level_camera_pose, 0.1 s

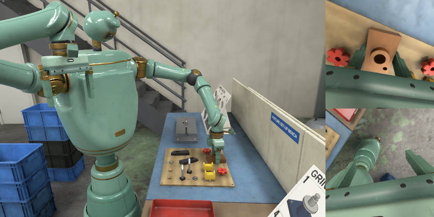R -268 137 608, 0 100 0, -64 0 -76, 110. L 248 573 993, 0 100 0, 5 0 -100, 56. Base. Camera 588, -1 28 96, 100 4 0
R433534402500600500436500424110 L562643498500600500505500400056 B500500500

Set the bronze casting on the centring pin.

L562640498500600500505500400045
